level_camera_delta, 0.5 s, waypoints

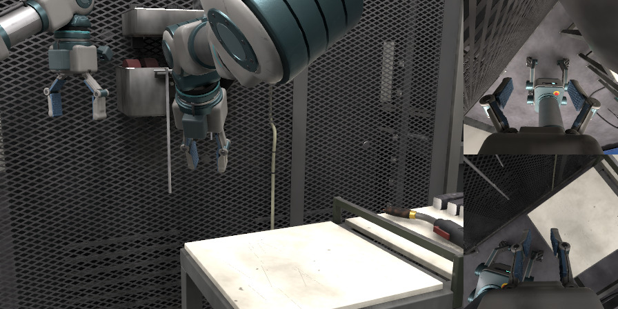R -40 172 796, 6 83 55, 98 6 -18, 37. L -293 120 928, 0 100 0, 90 0 -44, 96. Camera 861, 0 20 98, 100 0 0

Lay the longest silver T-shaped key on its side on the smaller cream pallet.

R422464564563478488500 L500500500500500500500
